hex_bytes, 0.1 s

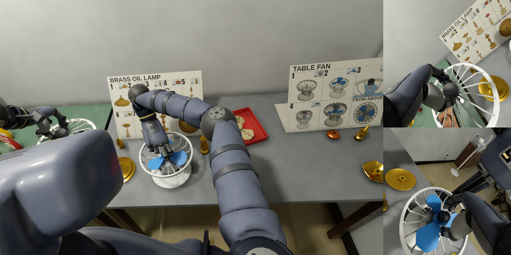R -155 658 459, 0 100 0, 42 0 -91, 44, tips 11 18 124, 25 76 125, 6 78 125, -10 43 59, -21 41 55. L -493 532 464, 1 100 0, -8 0 -100, 32, tips 15 -21 124, 23 -68 126, 7 -68 125, -10 -43 56, -22 -42 51. Camera 820, -6 76 65, 100 8 0

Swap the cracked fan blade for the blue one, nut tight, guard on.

8008008008008008008338008008007F87F080E80080080080181180A7F8801819802804803800800800D1C800800800800800800800800800800800800800800800
